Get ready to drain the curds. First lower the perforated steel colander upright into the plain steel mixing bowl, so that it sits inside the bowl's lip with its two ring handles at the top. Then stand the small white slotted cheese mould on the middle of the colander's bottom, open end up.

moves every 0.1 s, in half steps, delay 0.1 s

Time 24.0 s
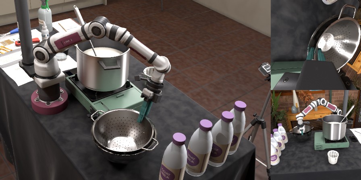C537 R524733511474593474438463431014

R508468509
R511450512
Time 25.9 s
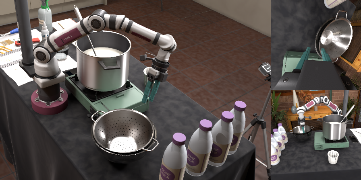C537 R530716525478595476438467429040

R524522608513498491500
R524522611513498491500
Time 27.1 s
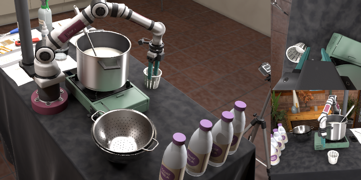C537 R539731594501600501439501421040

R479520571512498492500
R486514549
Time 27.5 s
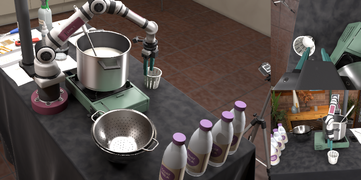C537 R536735607505600507440508421040

R497502508
hold
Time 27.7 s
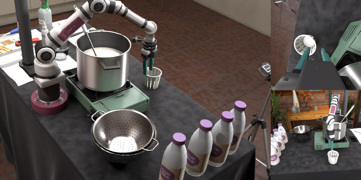C537 R535735609506600507440510421040

hold
hold
R500518503
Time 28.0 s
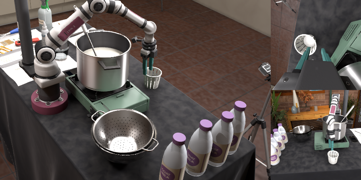C537 R535735609506600508440510421040

R501536507
R501544507
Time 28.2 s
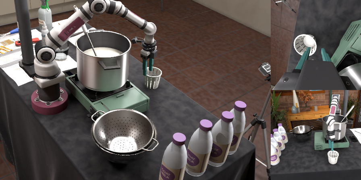C537 R535738609506600508440510421040

R503540506
R501538504
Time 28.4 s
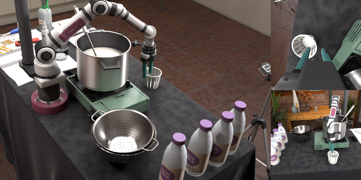C537 R535742610506600508440510421040

R501532504
R501518501
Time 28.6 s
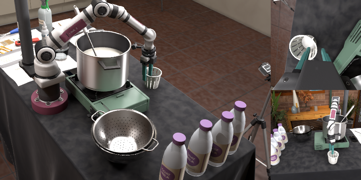C537 R535746611506600508440510421040

hold
hold
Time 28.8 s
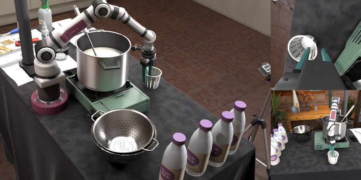C537 R536748611506600508440510421040

R500500500
R500500500500500500460
hold
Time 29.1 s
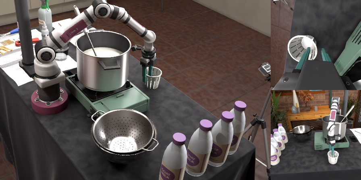C537 R536748611506600508440510421040

hold
hold
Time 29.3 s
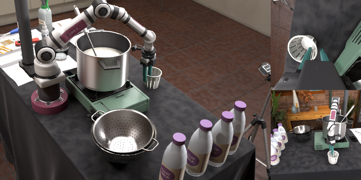C537 R536748611506600508440510421023

hold
hold
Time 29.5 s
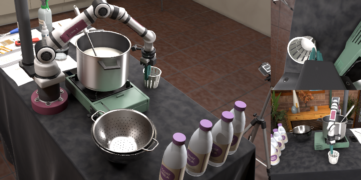C537 R536747611506600508440510421002

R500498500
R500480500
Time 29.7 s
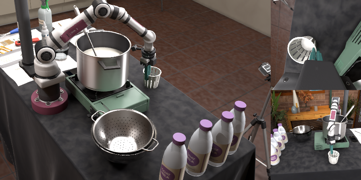C537 R536747611506599508440510421002

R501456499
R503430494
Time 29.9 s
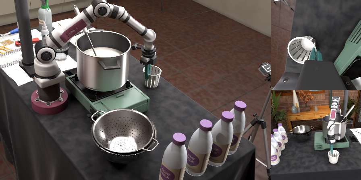C537 R536745611506599508440510421002

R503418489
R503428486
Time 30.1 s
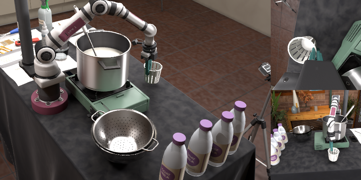C537 R536737610507599508440510421003

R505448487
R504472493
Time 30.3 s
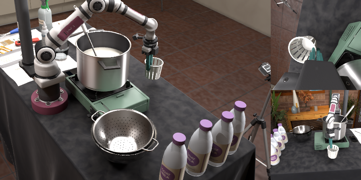C537 R536730608507599508440510421004

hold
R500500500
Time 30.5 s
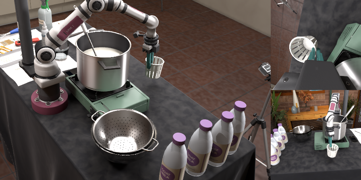C537 R537727608506600508440510421005

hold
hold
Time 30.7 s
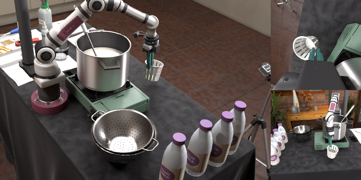C537 R537728608506600508440510421006

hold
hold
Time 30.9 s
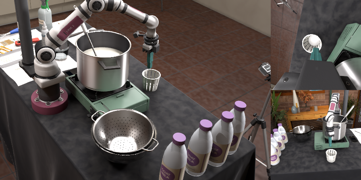C537 R537728608506600508440510421000

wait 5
R495512494500500500540
R489522488
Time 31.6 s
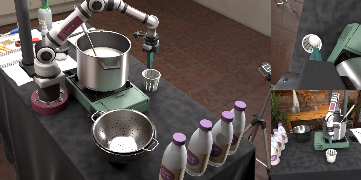C537 R537728608506600508440510421000

R486528485
R489530485
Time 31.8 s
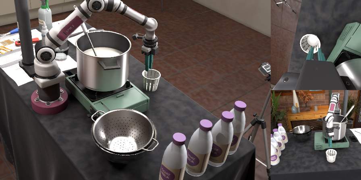C537 R535731606506599508440510421022

R492536488
R493542493
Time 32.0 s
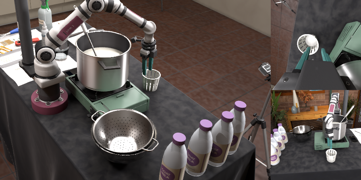C537 R534734605506599508440510421040

R494546497
R500546500
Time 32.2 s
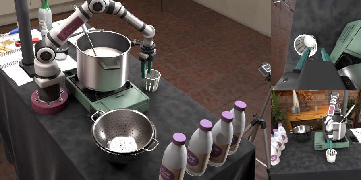C537 R533739604506600508440510421040

R501544501
R503538503
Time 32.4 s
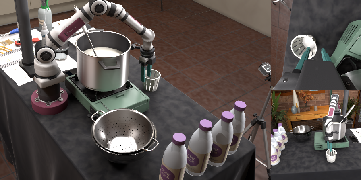C537 R533744604506600508440510421040

R500522503
R501506501
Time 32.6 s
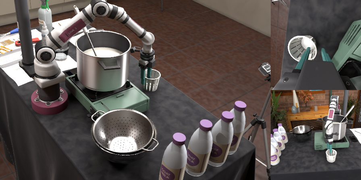C537 R534747605506600508440510421040

R500500500
hold
R500500500500500500460
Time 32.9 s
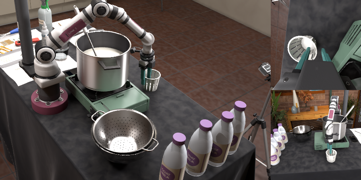C537 R534748605506600508440510421040

hold
hold
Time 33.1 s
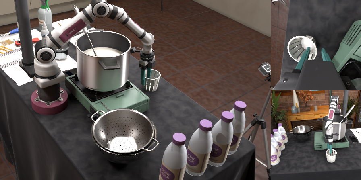C537 R534748605506600508440510421037

hold
hold
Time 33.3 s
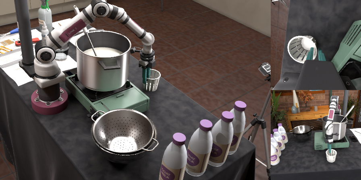C537 R534748605506600508440510421008

hold
R500496500
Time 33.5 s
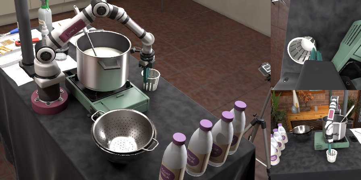C537 R534748605506600508440510421001

R500478500
R500456497
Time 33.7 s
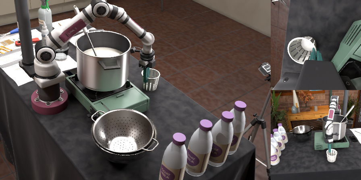C537 R534747605506600508440510421001

R503432494
R503420489
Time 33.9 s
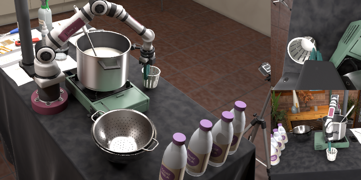C537 R534741604506599508440510421001

R505428487
R505446487
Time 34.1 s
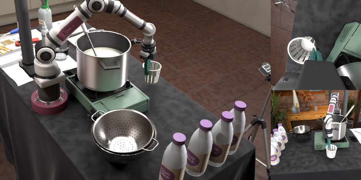C537 R534733603507599508440510421001

R503472492
hold
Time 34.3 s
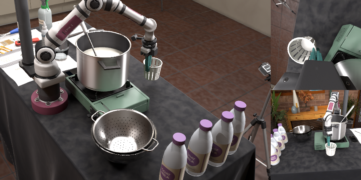C537 R535728602506599508440510421001

hold
R500500500
R501498499
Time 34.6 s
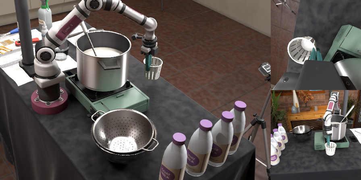C537 R535728602506600508440510421001

R510486488500504500500
R519472471500510500500
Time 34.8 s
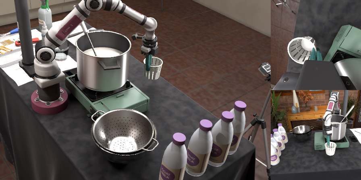C537 R535727602506600508440510421001

R529456451500518500500
R529446435500524500500
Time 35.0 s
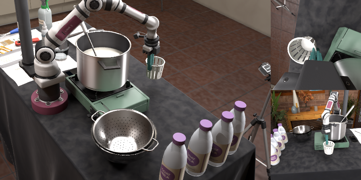C537 R537724598506600507436510424001

R518444420500526500500
R505444411500528500500
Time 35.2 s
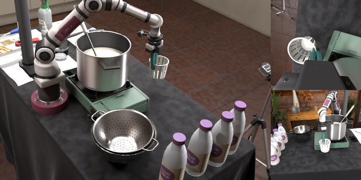C537 R540717590507599507429510430001

R489450406500528500500
R477456404499528501500
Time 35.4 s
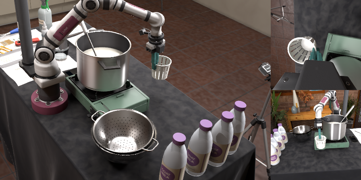C537 R540712581508599507423511438001

R468462404499528501500
R461468402499526501500
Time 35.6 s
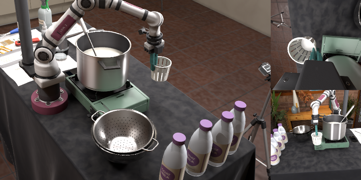C537 R537707571508599506417511446001

R458472402499526501500
R457474401499528501500
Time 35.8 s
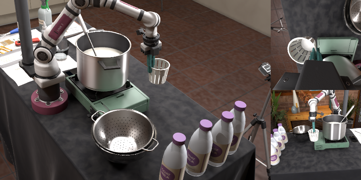C537 R533704561509599506412511454001

R455478402499528501500
R454480404497528503500
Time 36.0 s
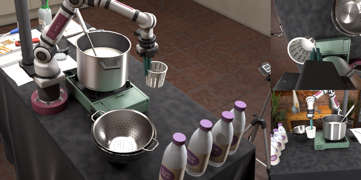C537 R528701550510599505408511463001

R452482405497526503500
R451484403499526501500
